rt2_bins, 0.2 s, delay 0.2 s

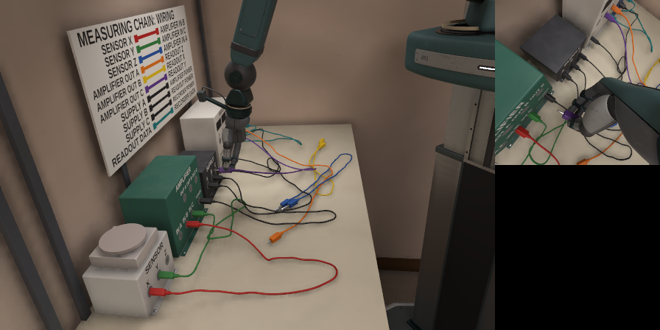R 477 -323 144, 48 38 -79, -44 -68 -59, 8, tips 13 35 123, 24 57 125, 6 59 125. Base. Camera 751 503 567, -34 -83 -44, -91 41 -9

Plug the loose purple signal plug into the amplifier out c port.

0 136 122 117 129 130 125 255 128 128 128 128 128 128 128 128 128 128 128 128
